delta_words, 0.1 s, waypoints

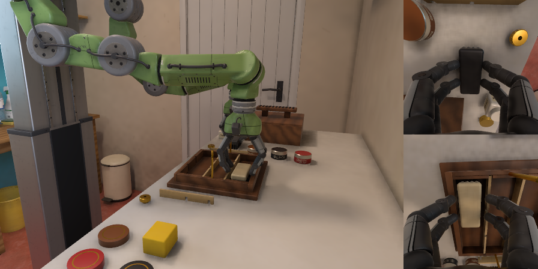R 106 279 703, 0 100 0, -95 0 32, 48, tips 19 -32 146, 18 32 146, -18 32 147, -18 -32 146. L 131 297 1058, 0 100 0, -95 0 32, 36, tips 18 25 146, 18 -26 146, -18 -26 146, -18 25 146. Base. Camera 333, 0 26 97, 100 0 0

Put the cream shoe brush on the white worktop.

R right 1 down 3 tipaway 0 open 1i500501500r500499500 L right 0 ccw 1 close 15t500494498i500510498m500510498r500490497 B500500500
